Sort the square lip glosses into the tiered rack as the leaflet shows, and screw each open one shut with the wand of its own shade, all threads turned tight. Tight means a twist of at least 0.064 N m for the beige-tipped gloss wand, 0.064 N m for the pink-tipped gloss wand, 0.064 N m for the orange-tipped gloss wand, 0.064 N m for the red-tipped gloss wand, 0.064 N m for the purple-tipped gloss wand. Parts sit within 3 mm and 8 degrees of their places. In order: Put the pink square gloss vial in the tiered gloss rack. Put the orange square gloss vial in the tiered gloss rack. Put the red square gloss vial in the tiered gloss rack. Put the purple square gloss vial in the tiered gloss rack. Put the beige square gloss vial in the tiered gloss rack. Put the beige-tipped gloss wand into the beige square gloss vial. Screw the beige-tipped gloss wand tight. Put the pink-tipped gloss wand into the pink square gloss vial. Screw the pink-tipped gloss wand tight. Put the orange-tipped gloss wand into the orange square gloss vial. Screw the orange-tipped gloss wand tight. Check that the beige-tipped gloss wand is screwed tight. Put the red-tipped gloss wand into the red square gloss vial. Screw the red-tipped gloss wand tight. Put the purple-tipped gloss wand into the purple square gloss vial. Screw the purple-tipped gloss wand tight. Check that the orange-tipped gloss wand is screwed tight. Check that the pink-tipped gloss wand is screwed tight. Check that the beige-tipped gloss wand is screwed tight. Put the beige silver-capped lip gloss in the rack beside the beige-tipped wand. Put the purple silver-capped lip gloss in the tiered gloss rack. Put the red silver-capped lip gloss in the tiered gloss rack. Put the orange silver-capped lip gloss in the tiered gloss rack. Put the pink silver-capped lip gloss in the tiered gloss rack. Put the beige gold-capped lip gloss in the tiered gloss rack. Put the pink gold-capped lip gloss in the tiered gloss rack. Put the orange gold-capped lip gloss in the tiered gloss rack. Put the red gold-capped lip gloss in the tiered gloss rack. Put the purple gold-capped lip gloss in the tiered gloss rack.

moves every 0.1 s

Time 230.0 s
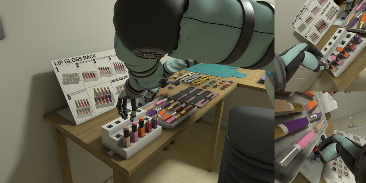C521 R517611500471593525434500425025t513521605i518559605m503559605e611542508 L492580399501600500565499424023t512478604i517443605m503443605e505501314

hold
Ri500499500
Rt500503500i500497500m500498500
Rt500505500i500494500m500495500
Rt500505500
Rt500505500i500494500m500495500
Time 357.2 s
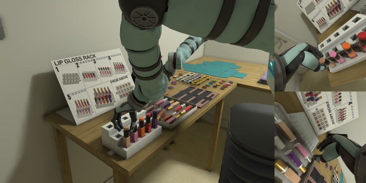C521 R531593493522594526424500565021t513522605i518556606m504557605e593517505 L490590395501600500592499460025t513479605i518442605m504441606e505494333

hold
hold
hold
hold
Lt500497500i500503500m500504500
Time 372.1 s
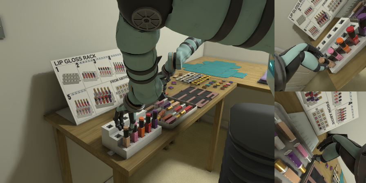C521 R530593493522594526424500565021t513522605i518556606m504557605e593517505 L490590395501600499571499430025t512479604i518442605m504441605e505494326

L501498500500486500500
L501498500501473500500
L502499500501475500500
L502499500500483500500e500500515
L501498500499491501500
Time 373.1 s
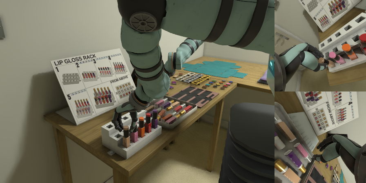C521 R530593493522594526424500564021t513522605i518556606m504557605e593516505 L490590396501600500592499460020t513477604i518445605m504444605e505495332

Lt500496500i500506500m500505500
Lt500496500i500506500m500505500
Lt500496500i500506500m499505500
L501498499500502500500t500501500i500501500m499505500
L501499499500510500500t500497499i500504499m500501500
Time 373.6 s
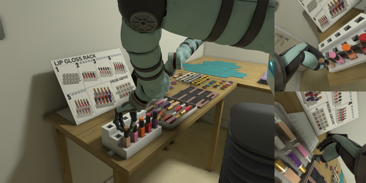C521 R530593493522594526424500565021t513522605i518556606m504557605e593516505 L490590396501600500590499457013t512476605i518450606m503451606e505495331

L501499499500518500500t501489497i500507497m500501499
L501499498501521500500t502483495i499510496m501502498
L501499498501522500500i499510496m500504498
L501498498500523500500t501484495i499512496
L501498499500521500500t499485495i499513495
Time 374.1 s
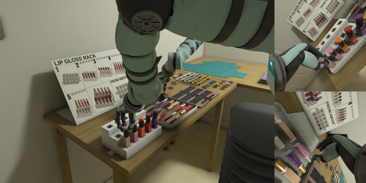C521 R530593493522594526424500565021t513522605i518556606m504557605e593516505 L490590395500600499565499424010t515472604i518449606m503451605e505495324

L501498499500513500500
Lm501504498
hold
Lt496486495
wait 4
Lt495486495
Lt495488496i500511496m501503498
Lt498496499i500504499m500501500
Lt500501500i500499500m500499500
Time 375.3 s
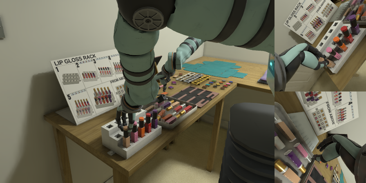C521 R530593493522594526424500565021t513522605i518556606m504557605e593516505 L490590395501600499560499420011t516473605i518449606m503450605e505494323

Lt500501500i499499500m500499500
Lt500502500i499499500m500498500
Lt500502500i500498500m500498500
Lt499505500i500494500m500494500
Lt498505500m500494500
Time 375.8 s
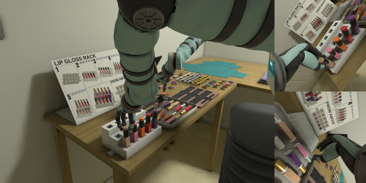C521 R530593493522594526424500564021t513522605i518556606m504557605e593516505 L491590395501600499559499420020t516477605i517444606m503445605e505494323

Lt498503500i500496499
Lt498501500
hold
Lt499500500
hold
Li501500500
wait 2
L500499500500483500500e499503508
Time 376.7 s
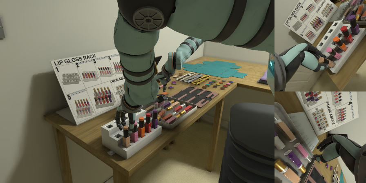C521 R530593493522594526424500565021t513522605i518556606m504557605e593516505 L490590395501600499563499422025t513479605i518442605m503442605e505494323

L500499501500465500500
L500499501500460500500e498506523
L500500501500461500500
L500499501500470501500
L500498500500480501500
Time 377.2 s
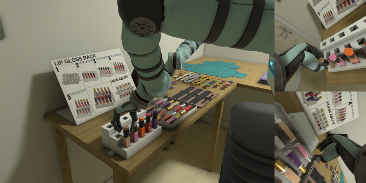C521 R530593493522594526424500564021t513522605i518556606m504557605e593516505 L490591396501600501597499476025t513479605i518442605m503442605e505496334

L500498499500490501500
hold
hold
Lt500497500i500502500m500503500
Lt500494500i500504500m500505500
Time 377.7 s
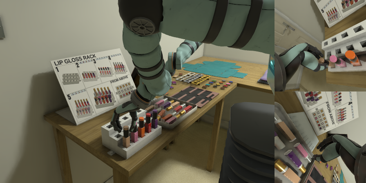C521 R530593493522594526424500565021t513522605i518556606m504557605e593516505 L490590396501600501598499481022t513478605i518443605m503444605e505497336

Lm500505500
Lt499495500i500504500m500505500
Lt499495500i500504500m500505500
Lt500499500i500504500m500503500
L501498499500502500500t500500499i500505500m500500499e500498502
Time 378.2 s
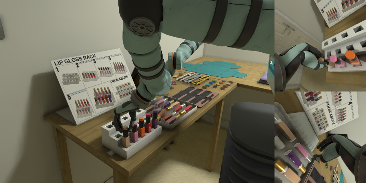C521 R530593493522594526424500565021t513522605i518556606m504557605e593516505 L490590396501600500598499481013t513474605i518448605m503449606e505497336

L501499499500515500500t500494498i499502499m501502499
L501499499500528500500t501485496i499505498m501504498
L500497499500533500500t502479493i499508496m501507497e500498476
L501498498500535500500t501480493i500510496m500508497
L501498498501535500500t499482493m500508497e502495483
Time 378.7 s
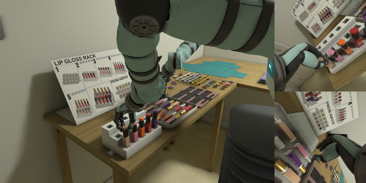C521 R530593493522594526424500565021t513522605i518556606m504557605e594517506 L490591396501600499574499432008t517470604i518449605m503450605e505496326

L501498499501533500500t496482493i499511496
L501498499501521500500
Lt494483493
hold
Lt492484493
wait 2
Lt491484493
hold
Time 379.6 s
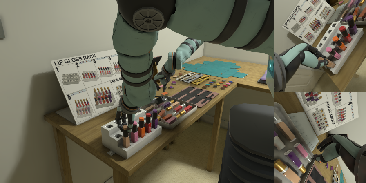C521 R530593493522594526424500565021t513522605i518556606m504557605e594517505 L490590396501600500555500417008t518470604i517449605m503450605e505494323

hold
Lt494487495i500509497m501505498
Lt497495498i500504499m501502499
Lt500501500i500499500m500499500
hold
Lt499501500i500498500m500498500
Lt499502500i500497500m500498500
Lt498506500i500495500m500494500
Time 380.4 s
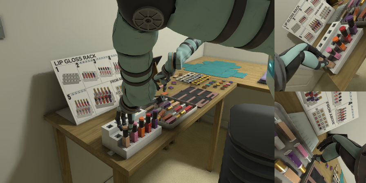C521 R530593493522594526424500565021t513522605i518556606m504557605e594517505 L490590396501600500555500416013t518473604i517446605m502448605e505494323

Lt496507500m500494500
Lt496505500m501495500
Lm501498500
Lt498501500
hold
hold
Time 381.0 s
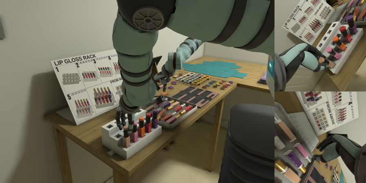C521 R530593493522594526424500565021t513522605i518556606m504557605e594517505 L490590396501600500555500416024t514479604i517442605m503442605e505494323

R498499496 L501496500
R494501491 L501493500
R489503485 L501490499t499500500
R484504479 L501486499
R480505475 L499484498
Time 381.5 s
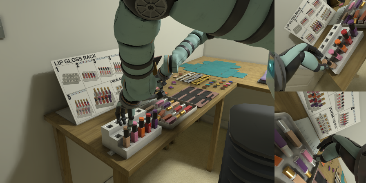C521 R524595485523594526424500565021t513522605i518556606m504557605e587520502 L490586396501600500555500416024t513479604i517442605m503442605e506490323

R479506473 L496485495500502500500
R479507472501500500500 L489489489499505500500
R479507473e474509475 L482492483499507500500
R479506473500499500500 L479494480500507500500
R480506474500499500500 L479495480500507500500
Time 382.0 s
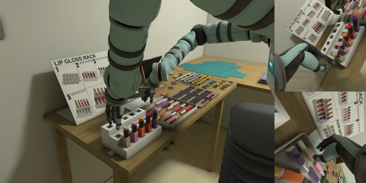C521 R512600470524593527423501564021t513522605i518556606m504557605e573525489 L481581388501600500546500411024t513479604i517442605m503442605e509483321

R485509480 L480496481500508500500
R489511487 L481495483500507501500
R493512493 L486496488499505501500
R497512496 L492497493499503500500
R499509497 L498497497
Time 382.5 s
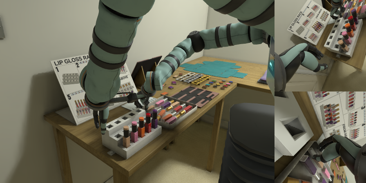C521 R506607465524593527423501564021t513522605i518556606m504557605e567531481 L473580381501600500536499407024t513479604i517442605m503442605e510480322

R500504498 L501498499
hold
R501499500
hold
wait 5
R502498501
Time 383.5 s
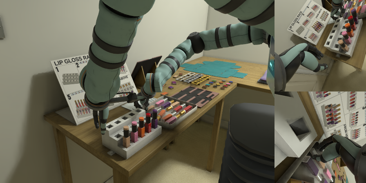C521 R506608464523593527423500564021t513522605i518556606m504557605e567532480 L473580381501600499536499407024t513479604i517442605m503442605e510480322

hold
hold
hold
R500502500
R500506500
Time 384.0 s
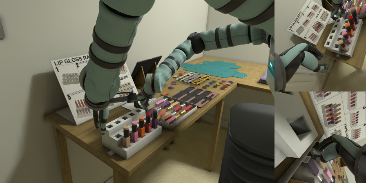C521 R506609465523593527423500564021t513522605i518556606m504557605e567533480 L473580381501600499536499407024t513479604i517442605m503442605e510480322

R501506500501500499500
R502504500
R502504500
R502505500499500500500
Rt499506500i500494500m500497501
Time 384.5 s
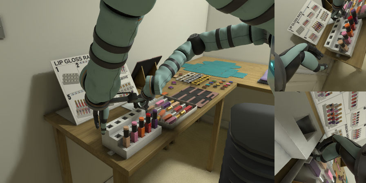C521 R506610464523593528423499564021t513523605i518556606m503556604e566534479 L473580380500600499536499407024t513479604i517442605m503442605e510480322

hold
Rt500506500i500493500m501496501
R503505501t500502500i500495500m501495500
Rt500501499i500499499m501495500
Rm501494500
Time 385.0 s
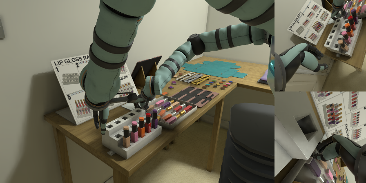C521 R506610464523593528423500564013t512526605i518551606m503550605e566534479 L473580380501600499536499407024t513479604i517442605m503442605e510480322

Rm500495500
Rt502507499i500494499m500501500
Rt502514497i499491498m500499499
R502500501t503519494i499488496m500497498
R502498501t503519493i499487495
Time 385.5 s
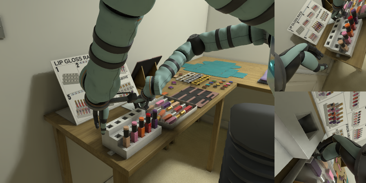C521 R506611464524593528423500564011t512527605i518550606m503550605e567535479 L473580380501600499536499407024t513479604i517442605m503442605e510480322

R502494501m500495498
R501489501t503517494
R501486500
R502485499
R502487500
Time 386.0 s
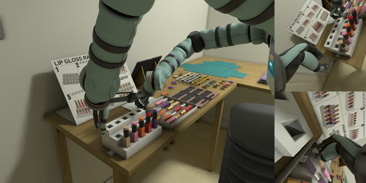C521 R506605465524593528423500564009t511528604i518550606m503549605e567531481 L473580381501600499536499407024t513479604i517442605m503442605e510480322

R501491500
R501495500
R501497500
hold
hold
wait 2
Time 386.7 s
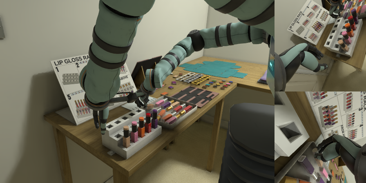C521 R506603464524593528423501564009t511528604i518550606m503548605e567530481 L473580381501600499536499407024t513479604i517442605m503442605e510480322

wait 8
R501496500
R501493500
R501489500
R502485499e499490502
R503482497496500503500
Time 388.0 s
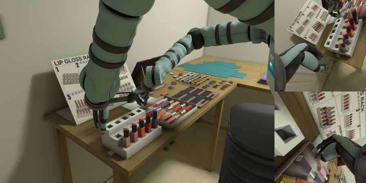C521 R506599464523593527423500564009t511528604i518550606m503548605e567527482 L473580381501600499536499407024t513479604i517442605m503442605e510480322

R503480496491501507500t505516495i498486495
R504478495488501509500
R505477494487501509500
R504477491487501510500
R502479488487501510500t503516494m501499499
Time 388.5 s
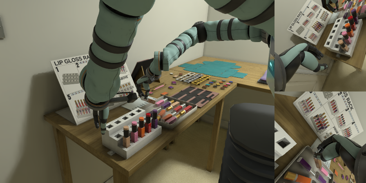C521 R507588460507600506424502565008t513528604i517551606m503547604e574521492 L473580381501600499536499407024t513479604i517442605m503442605e510480322

R500480484487501509500
R498482480487501509500
R497482478486501510500
R496482477486501510500
R496483477487501510500
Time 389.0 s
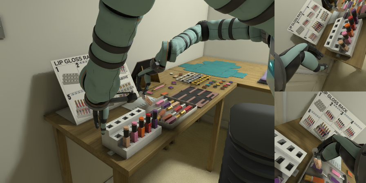C521 R505578448489597481425504566008t513528604i517551606m504548604e578521495 L473580381501600499536499407024t513479604i517442605m503442605e510480322

R496483477487501510500e502502501
R496482477486500510500t502516495i500485494
R496482476487500510500
R494485475487501510500
R491488474487501510500
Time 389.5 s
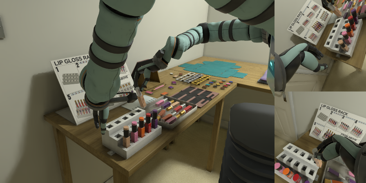C521 R501569434471586458425506566008t512528605i517550606m504548604e579524495 L473580381501600499536499407024t513479604i517442605m503442605e510480322

R488494472489501508500
R484499469491501507500t503516494i499487495m500497499
R482500467491501507500i500494498e484517480
R482501467491500507500t500495502i501503502m499502502
R482501467491500508500t501497502i501499501m499499502
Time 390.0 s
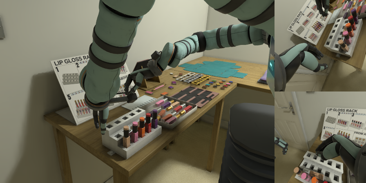C521 R491568416459572443424509565000t512536602i518544604m504546603e571533485 L473580381501600499536499407024t513479604i517442605m503442605e510480322

R482501469492501508500t501499502i500498501
R485505474493501506500t500502501i500497500m500496500e494527475
R490509481495501504500t500503501m500496501
R496513491497500503500t501506498i499495498m500498499e503524486
R500515498t502513495i499491496m501496498e508524491
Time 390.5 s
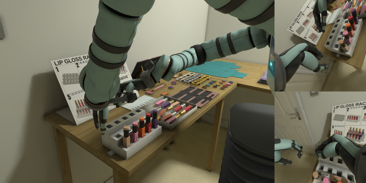C521 R483572404453561436424509565000t512535605i518543605m503542605e569546474 L473580380501600499536499407024t513479604i517442605m503442605e510480322

R501512500t502515494i499490496m501495497
R501507501t502516493i499488495
Rm500495498
Ri497490496
Rt502507498i496498499m500497499
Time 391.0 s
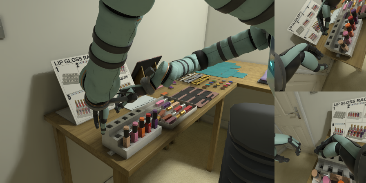C521 R483576404453560436424509564000t512540603i520537604m503542605e571551473 L473580381501600499536499407024t513479604i517442605m503442605e510480322

Rt502506498
Rt502505499
Rt503503499i499499500m500498499
Rt503505498i500498499m500497498
hold
Rt504507498i500497499m501496498
Rt503506499i500499500
hold
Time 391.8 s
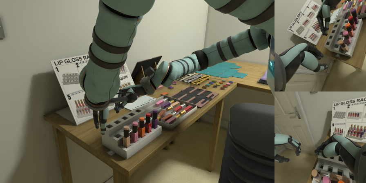C521 R483576404452560436424509564000t510539604i518539604m504543605e571551473 L473580381501600499536499407024t513479604i517442605m503442605e510480322

Rt503501500i499501500m500498499
Rt502499500i499502500
Rm500498499
Rt503504499i500499500m500497499
Rt504507498i500497499m500496498
Ri500498499
Rt503502500i500499500m501497499
Rt503500500i500501500m501498499
Rt503499501i500502501
